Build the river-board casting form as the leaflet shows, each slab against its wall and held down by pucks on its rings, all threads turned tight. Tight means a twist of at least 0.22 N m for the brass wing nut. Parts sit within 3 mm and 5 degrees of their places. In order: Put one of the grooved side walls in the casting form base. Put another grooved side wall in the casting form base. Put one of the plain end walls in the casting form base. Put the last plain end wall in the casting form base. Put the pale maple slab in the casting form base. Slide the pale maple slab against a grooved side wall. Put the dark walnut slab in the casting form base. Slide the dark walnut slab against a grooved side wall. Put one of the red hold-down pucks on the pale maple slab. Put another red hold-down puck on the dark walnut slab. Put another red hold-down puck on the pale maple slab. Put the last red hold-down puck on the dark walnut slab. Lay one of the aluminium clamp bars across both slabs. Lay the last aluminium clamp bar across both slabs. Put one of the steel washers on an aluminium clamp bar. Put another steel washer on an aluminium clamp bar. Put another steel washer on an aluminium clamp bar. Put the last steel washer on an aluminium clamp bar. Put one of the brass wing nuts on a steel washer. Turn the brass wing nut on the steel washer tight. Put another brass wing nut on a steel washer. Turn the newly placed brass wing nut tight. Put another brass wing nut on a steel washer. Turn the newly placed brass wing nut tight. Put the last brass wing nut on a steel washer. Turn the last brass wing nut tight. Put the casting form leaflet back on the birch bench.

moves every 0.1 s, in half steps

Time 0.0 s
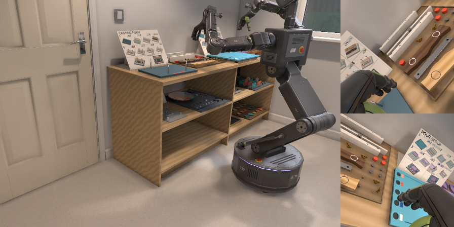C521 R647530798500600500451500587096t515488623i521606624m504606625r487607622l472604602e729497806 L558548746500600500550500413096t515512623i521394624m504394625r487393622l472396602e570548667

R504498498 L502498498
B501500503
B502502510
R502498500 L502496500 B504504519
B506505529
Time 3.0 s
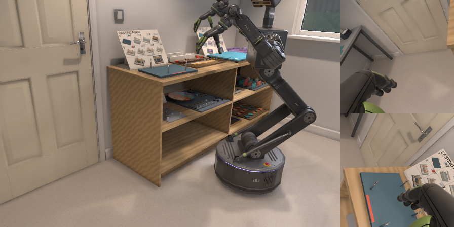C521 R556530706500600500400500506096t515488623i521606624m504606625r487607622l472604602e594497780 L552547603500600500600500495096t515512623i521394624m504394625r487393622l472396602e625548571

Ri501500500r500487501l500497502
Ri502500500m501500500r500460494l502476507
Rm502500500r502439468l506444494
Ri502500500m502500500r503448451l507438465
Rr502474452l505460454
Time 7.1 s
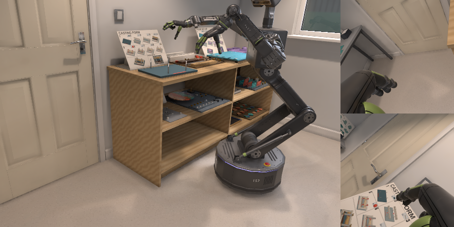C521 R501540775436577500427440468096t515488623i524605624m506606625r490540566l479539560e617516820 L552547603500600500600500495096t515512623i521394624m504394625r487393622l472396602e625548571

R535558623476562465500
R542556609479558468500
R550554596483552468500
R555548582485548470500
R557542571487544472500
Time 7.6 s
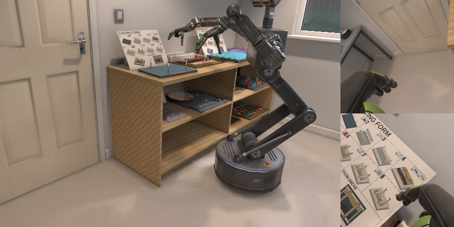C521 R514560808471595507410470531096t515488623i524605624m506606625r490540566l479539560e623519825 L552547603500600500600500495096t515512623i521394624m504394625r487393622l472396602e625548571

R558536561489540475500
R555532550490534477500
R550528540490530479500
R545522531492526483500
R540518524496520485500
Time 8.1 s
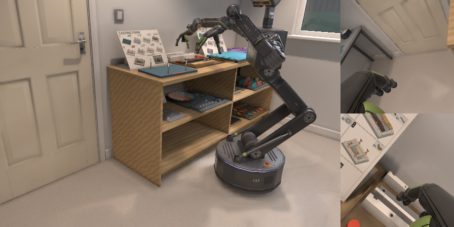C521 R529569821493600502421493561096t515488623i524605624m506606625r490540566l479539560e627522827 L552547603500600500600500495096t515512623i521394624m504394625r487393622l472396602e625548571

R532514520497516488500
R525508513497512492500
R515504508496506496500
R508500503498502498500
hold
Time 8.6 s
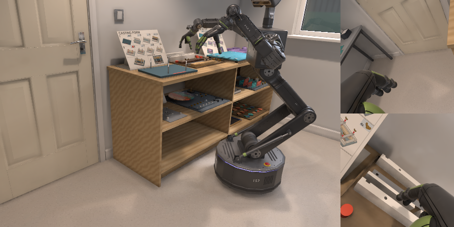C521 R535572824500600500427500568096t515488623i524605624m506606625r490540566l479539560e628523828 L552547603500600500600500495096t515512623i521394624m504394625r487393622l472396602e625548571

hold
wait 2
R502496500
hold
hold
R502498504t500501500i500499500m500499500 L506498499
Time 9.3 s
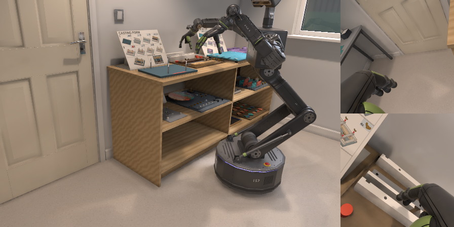C521 R535572824500600500427500568096t515488623i524605624m506606625r490540566l479539560e628522828 L552547603500600500600500495096t515512623i521394624m504394625r487393622l472396602e625548571

R500502522t500512501i500485501m500488500 L525498495
R495508542 L547496489
R494512556t500514501i500487500m500488500 L562494489
R491514561t500511500i500489500m500488500 L568494489e634398486
R491516565t500512500i500488500m500488500 L572494490e636396505
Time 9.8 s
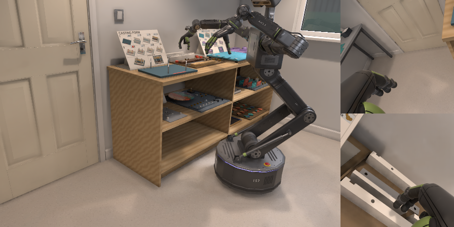C521 R533575836500600500427500568071t515503625i524588625m506591625r490540566l479539560e628525828 L564547601500600499600500495096t515512623i521394624m504394625r487393622l472396602e647534567

R488518573t500513500i500488500m500488500 L580494485e635424519
R486520577t500512500i500488500m500488500 L585496481
R489520563t500510500i500495500m500488500 L574498482500500500500
R493520544t500508500i500495500m500495500 L558498486
R496520520t500502500m500496500 L539498490
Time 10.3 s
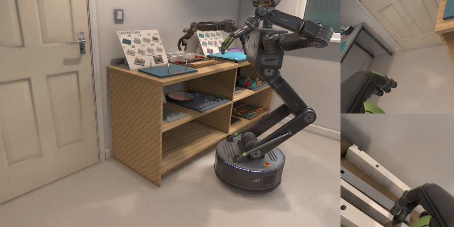C521 R530581854500600500427500568037t515521624i524573625m506574625r490540566l479539560e624527827 L585547597500600500600500496096t515512623i521394624m504394625r487393622l472396602e676522573

R498518504t500502500 L525500495
R498510500t500506499i499496499m500495499r500500499l500500499 L510500497
Rt500501500i500499500m500499500r501500500l500500499
Rr500500501l501500500 L500498498
Rt500498500i500502500r500500501l500500501
Rt500499500i500501500
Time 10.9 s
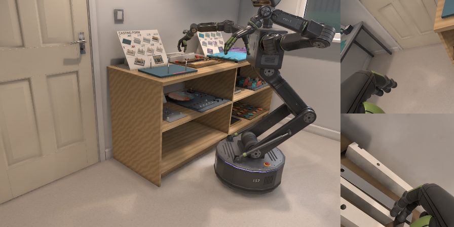C521 R530583854500600500427500568034t515522624i524571625m506571625r490540566l479539560e624528827 L588547596500600500600500495096t515512623i521394624m504394625r487393622l472396602e680522575

hold
hold
L498498498
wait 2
R500502498t500501500m500499500
R505512494t500504500i500499500m500498500r500500499l500500499
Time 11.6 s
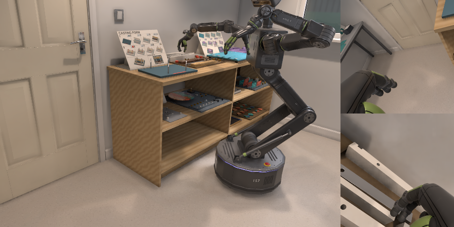C521 R530583854500600500427500568034t515522624i524571625m506571625r490540566l478539560e624528827 L588546596500600500600500495096t515512623i521394624m504394625r487393622l472396602e680522575

R507522493500502500500t501512498i499494499m500494498r500500497l501500498
R505524494t500504499i500498500m500497499r500500499l501500499
R502522496t501512497i499494499m500493498r500500498l501500498
R502520498t499495501i501501501m500502501r500500502l500500501
R502516498
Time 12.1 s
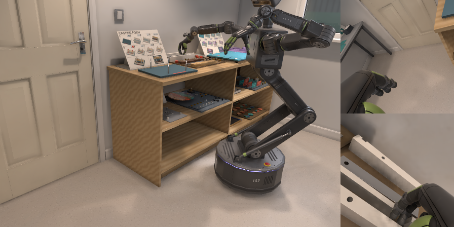C521 R531589853500600500428500569018t516533622i523566625m506565624r490540564l479539558e625530828 L588546596500600500600500495096t515512623i521394624m504394625r487393622l472396602e680522575

R504510496t499492502
R507502493
R509502491
R507502493500500500500
R504502496
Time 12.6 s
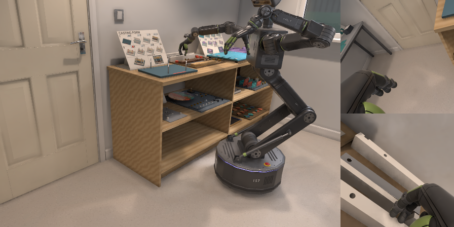C521 R532590851499600500428499569029t515525624i524569626m506569625r490540566l479539560e626531829 L588546596500600500600500495096t515512623i521394624m504394625r487393622l472396602e680522575

Ri499499499m501500501
hold
hold
R496502504m500501501
R491502509i500498500
R491508509498498500500i500499500
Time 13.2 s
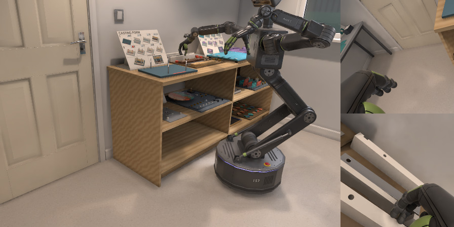C521 R532590852499600500428499569028t515525624i523568625m506567625r490540566l479539560e626531828 L588546596500600500600500495096t515512623i521394624m504394625r487393622l472396602e680522575

R493518505
R496518502i500501500
R498514500m500500499
R500512498
hold
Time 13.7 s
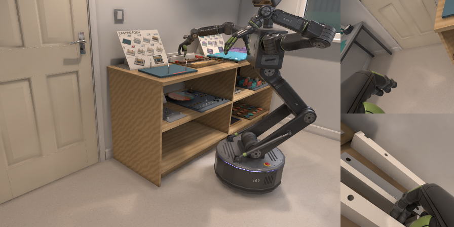C521 R531593853498600500427499568029t515525624i523569625m506569625r490540566l479539560e624532828 L588546596500600500600500495096t515512623i521394624m504394625r487393622l472396602e680522575

R500512500
hold
R502508500m500501501
R502492500
R500474500
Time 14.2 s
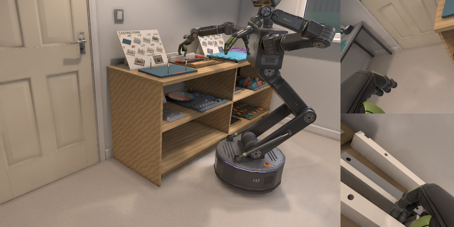C521 R531592853499600500427499568029t515525624i523569625m506569625r490540566l479539560e625532828 L588547596500600500600500495096t515512623i521394624m504394625r487393622l472396602e680522575

R498456500
R500450500m500499500
R502458498
R500472498
hold
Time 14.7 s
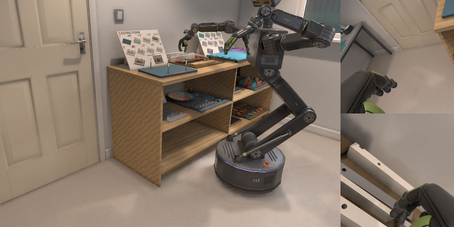C521 R531582853499600500427500568029t515525624i523569625m506569625r490540566l479539560e626529828 L588546596500600500600500495096t515512623i521394624m504394625r487393622l472396602e680522575

R500496500
hold
R500498500
R500502500
R498516500
R498530500
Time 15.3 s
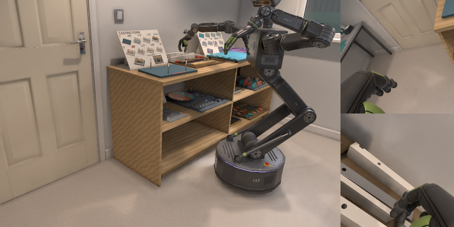C521 R531584853499600500427500568029t515525624i523569625m506569625r490540566l479539560e625530828 L588546596500600500600500495096t515512623i521394624m504394625r487393622l472396602e680522575

R498532500
R500524500
R500512500502502500500
hold
R500498500500500500500
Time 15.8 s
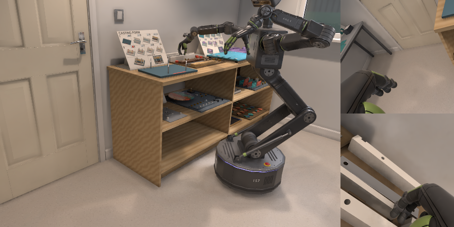C521 R531589853499600500428499569029t515525624i523569625m506569625r490540566l479539560e625532828 L588546596500600500600500495096t515512623i521394624m504394625r487393622l472396602e680522575

R500498500
hold
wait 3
R498500500
hold
hold
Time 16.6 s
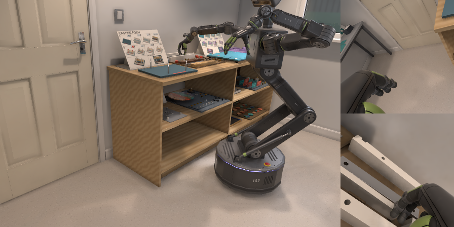C521 R530589853499600500427499569029t515525624i523569625m506569625r490540566l479539560e624532828 L588546596500600500600500495096t515512623i521394624m504394625r487393622l472396602e680522575

hold
R500504498
R500512498
R500516500
R500514500
R502510498
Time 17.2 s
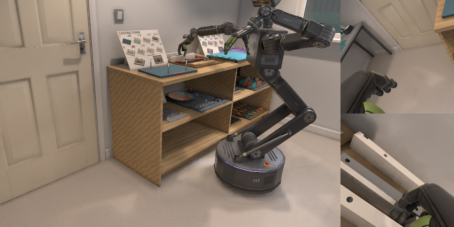C521 R530593853499600500427499569029t515525624i523569625m506569625r490540566l479539560e624533828 L588546596500600500600500495096t515512623i521394624m504394625r487393622l472396602e680522575

R502508498
R502506498
hold
Rm500501500
hold
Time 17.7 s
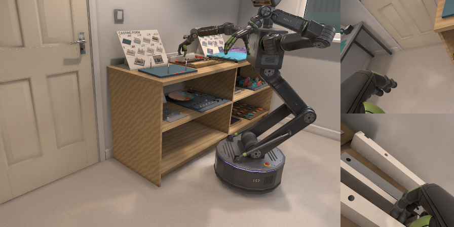C521 R531593853499600501427499569029t515525624i523569625m506568625r490540566l479539560e625533828 L588547596500600500600500495096t515512623i521394624m504394625r487393622l472396602e680522575

hold
R504506498m500501501
R507508495
R509510495
R506512497
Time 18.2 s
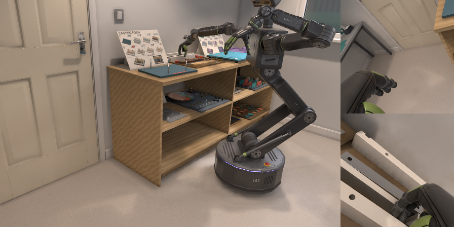C521 R532593852498600501427498569029t515525624i523569625m506569625r490540566l479539560e626533829 L588547596500600500600500495096t515512623i521394624m504394625r487393622l472396602e680522575

R504512498
hold
hold
hold
R502508502m501501501
R500506504
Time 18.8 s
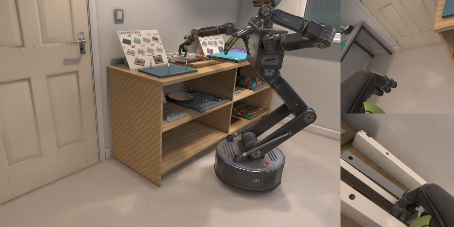C521 R532593852498600501427498569029t515525624i523569625m506568625r490540566l479539560e626533829 L588547596500600500600500495096t515512623i521394624m504394625r487393622l472396602e680522575

R497506506
R498504504
R498502502
R500498502m500502500
R500496502m500502500
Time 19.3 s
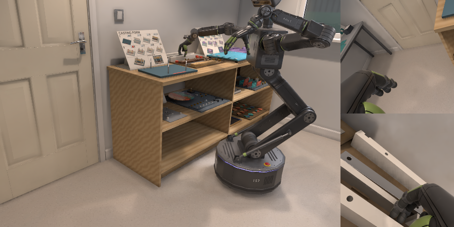C521 R532593852499600500427499569029t515525624i523569625m507569626r490540566l479539560e625533828 L588546596500600500600500495096t515512623i521394624m504394625r487393622l472396602e680522575

R500494500
hold
Rm499499500
hold
hold
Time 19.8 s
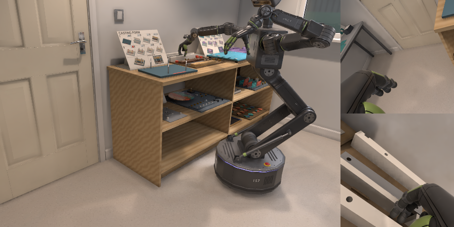C521 R531592852499600500427499569029t515525624i523569625m506569626r490540566l479539560e625533828 L588546596500600500600500495096t515512623i521394624m504394625r487393622l472396602e680522575

hold
R502498498
R505500494
R505504494
R502506498e498498500
R500510500e498494498
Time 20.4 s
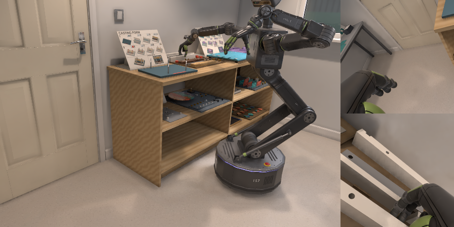C521 R532594852499600500427499569029t515525624i523569625m506569626r490540566l479539560e626533829 L588546596500600500600500495096t515512623i521394624m504394625r487393622l472396602e680522575

R500508500
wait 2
R500500498
hold
Rt500505500i500496500m500499499
hold
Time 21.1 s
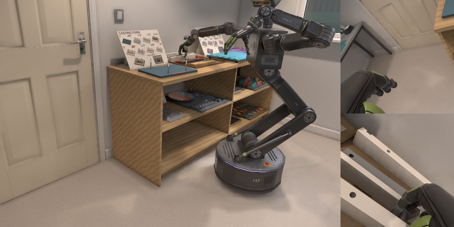C521 R532595851499600500427499569026t515527624i523568625m506569625r490540566l479539560e626532829 L588546596500600500600500495096t515512623i521394624m504394625r487393622l472396602e680522575

Rt500505500i500501500
Rt500504500
Rt500504500m500501500
Rt500500499i500499500
Rt502516495i499491498m500493498r500500498l500500499
Rt504531486i498483495m500485494r500500497l500500497
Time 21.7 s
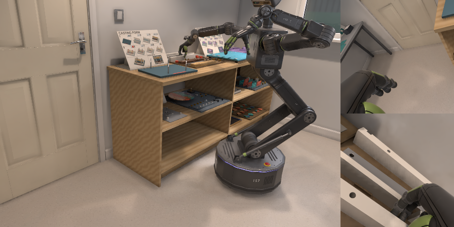C521 R532595851499600500427499569021t515532624i523568625m506568625r490540566l479539559e626532829 L588546596500600500600500495096t515512623i521394624m504394625r487393622l472396602e680522575

Rt506540479i498479493m499480492l501500497
Rm499481492r500500497
Ri498479493m499480492r500500497l501501497
Rt505537480
Rm500480491r500500497
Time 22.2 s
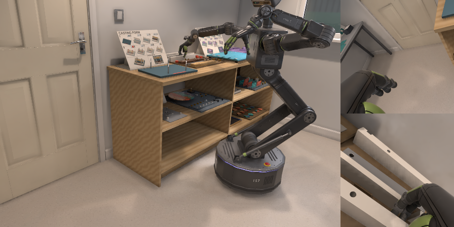C521 R532595851499600500427499569017t515534623i524567625m506567625r490540561l479540555e626532829 L588546596500600500600500495096t515512623i521394624m504394625r487393622l472396602e680522575

Rl501498500
R500498500l501498500
R500498500500498500500
hold
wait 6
R500480500
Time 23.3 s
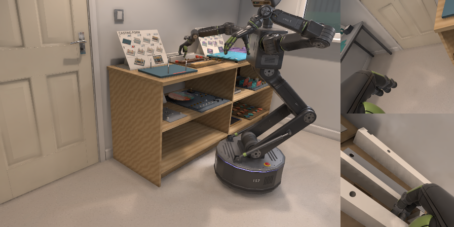C521 R532595852499600500427499568017t516534623i524567625m507567625r491540560l480538554e626532829 L588546596500600500600500495096t515512623i521394624m504394625r487393622l472396602e680522575

R500460498
R499438492
R498426480
R493436449500502500500
R489456420
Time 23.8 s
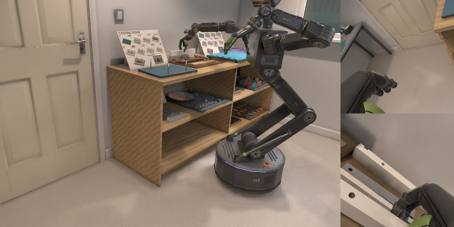C521 R532581846499600500427499569017t515534623i524566625m507567625r491540560l480538554e627529829 L588546596500600500600500495096t515512623i521394624m504394625r487393622l472396602e680522575

R486468404e481476488
R487474400500502500500e475476485
R487476398e468474480
R487478398500502500500
R489478398
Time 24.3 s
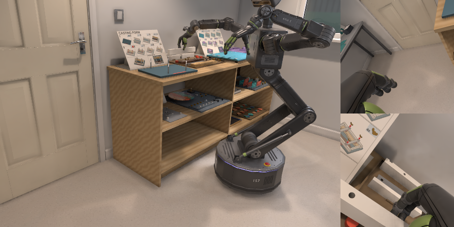C521 R528574819499600500429499570017t515534623i524566625m507567625r491540560l480538554e620523824 L587547596500600500600500495096t515512623i521394624m504394625r487393622l472396602e680522575

R489478398500502498500 L502498500
R487478398
R487480398500502500500e452472459
R489482398e455470455
R489480398500502500500e451474448
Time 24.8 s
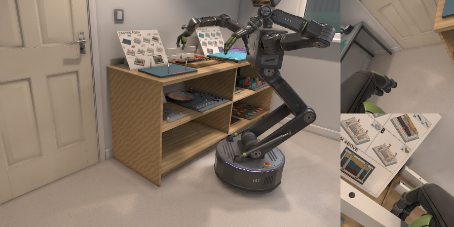C521 R524569791499600500430499571017t515534623i524566625m507567625r491540560l480538554e608516814 L587547596500600500600500495096t515512623i521394624m504394625r487393622l472396602e680522575

R489482398e452478444
R489482400498502500500e452480440
R489484400e453482436
R489484398500502500500e453486431
R489486398e456488425
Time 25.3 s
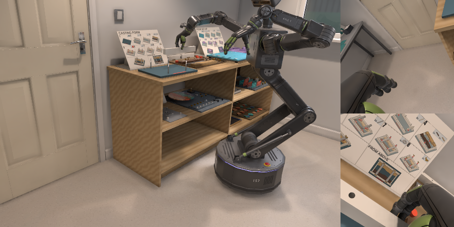C521 R521566762499600500431500573017t515534623i524566625m507567625r491540560l480538554e595511797 L587547596500600500600500495096t515512623i521394624m504394625r487393622l472396602e680522575

R489488398e460490421
R491488400500502500500e464492420
R491488400e467494416
R491490400e471498412
R491494398498502502500e476504409
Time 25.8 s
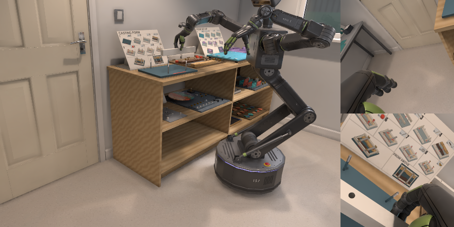C521 R518563734500600500432500573017t515534623i524566625m507567625r491540560l480538554e585509774 L587547596500600500600500495096t515512623i521394624m504394625r487393622l472396602e680522575

R492494403e480508409
R493496413e483510412
R495506435e489512430
R496516459
R500518482
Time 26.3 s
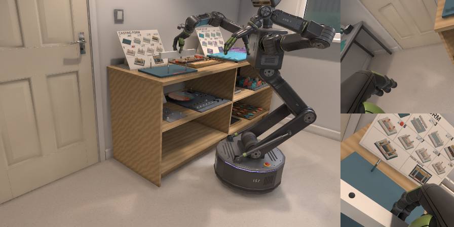C521 R516565712500600499433500574017t515534623i524566625m507567625r491540560l480538554e582513754 L587547596500600500600500495096t515512623i521394624m504394625r487393622l472396602e680522575

R502518498
R502510502500500500500
hold
hold
hold
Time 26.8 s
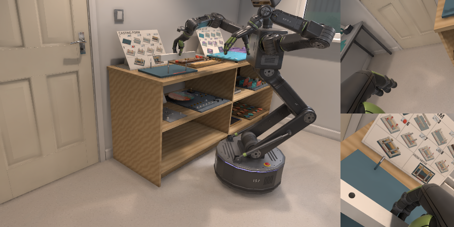C521 R516568711500600499433500574017t515534623i524566625m507567625r491540560l480538554e581514754 L587547596500600500600500495096t515512623i521394624m504394625r487393622l472396602e680522575

hold
hold
R504494504
R503494506
hold
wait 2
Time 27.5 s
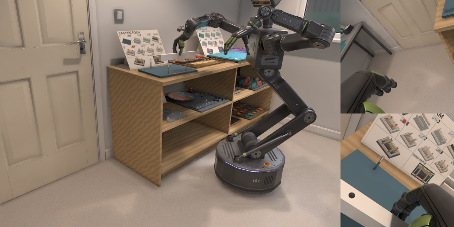C521 R516568712500600499433500574017t515534623i524566625m507567625r491540560l480538554e581514754 L587547596500600500600500495096t515512623i521394624m504394625r487393622l472396602e680522575

R502508498502504502500
R500520496504506502500
R500518498e491524489
R500510500502502500500e492522495
R502504502
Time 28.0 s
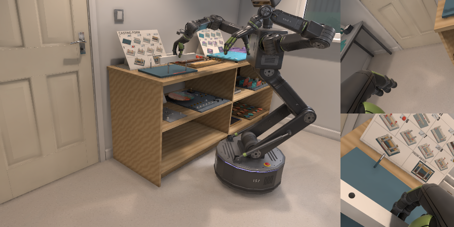C521 R515572711499600502435498576017t515534623i524566625m507567625r491540560l480538554e580518753 L587547596500600500600500495096t515512623i521394624m504394625r487393622l472396602e680522575

hold
hold
hold
R502498502498502502500
R502500504
R504504504
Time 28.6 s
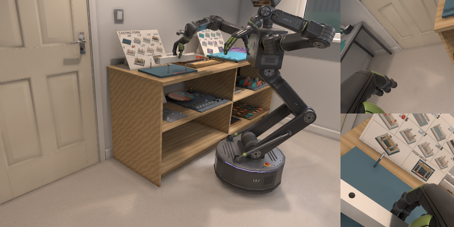C521 R515573711498600501436498577017t515534623i524566625m507567625r491540560l480538554e579519753 L587547596500600500600500495096t515512623i521394624m504394625r487393622l472396602e680522575

R504506502
R502506502
R502504502
hold
R502498502
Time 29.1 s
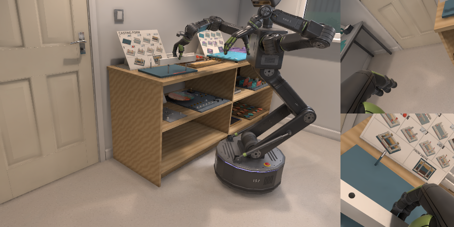C521 R516575711498600501436498577017t515534623i524566625m507567625r491540560l480538554e579520753 L587547596500600500600500495096t515512623i521394624m504394625r487393622l472396602e680522575

hold
hold
R502512502
R502528500
R502536500
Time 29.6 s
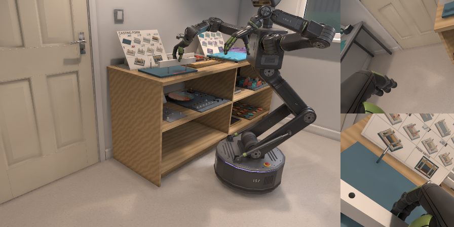C521 R515579712498600501436498577017t515534623i524566625m507567625r491540560l480538554e579522753 L587547596500600500600500495096t515512623i521394624m504394625r487393622l472396602e680522575

R502534502500498500500
R502534502
R502532502
R504528500
R502518500
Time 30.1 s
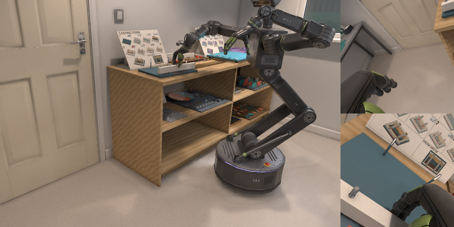C521 R516590711498600501435498576017t515534623i524566625m507567625r491540560l480538554e577527753 L587547596500600500600500495096t515512623i521394624m504394625r487393622l472396602e680522575

R502512502
R502508502500500500500
hold
R502498502
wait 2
R502498502t502520492i498489497m499490496l499500500
Rt499500500i500499500m500499500l500500501
Rt500498500i500502500m500502500l501500500
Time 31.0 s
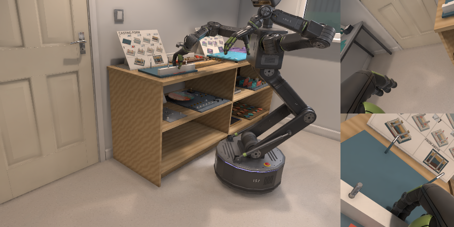C521 R515592711498600501435498576019t515533624i524567625m507567625r491540560l479538554e577529753 L587547596500600500600500495096t515512623i521394624m504394625r487393622l472396602e680522575

Rt500496500i500504500m500504500l501500500
Rt500491500i500506500m500506500r500500502l500500501
Rt500490500i500506500m499506500
Rt500493500i500501500m499501500l500500502
Rt500498500i499498500m499498500r500500502
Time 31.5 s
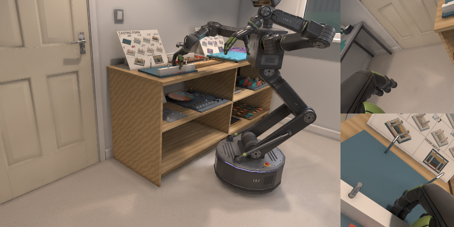C521 R515592711498600501435498576036t515522624i524574625m507574625r491540561l479538556e577529753 L587547596500600500600500495096t515512623i521394624m504394625r487393622l472396602e680522575

Rl500500502
Rr500500502
Rr500500502
Rl500501501
Rr499500502
R502490502l500501501
R502474502l500500501
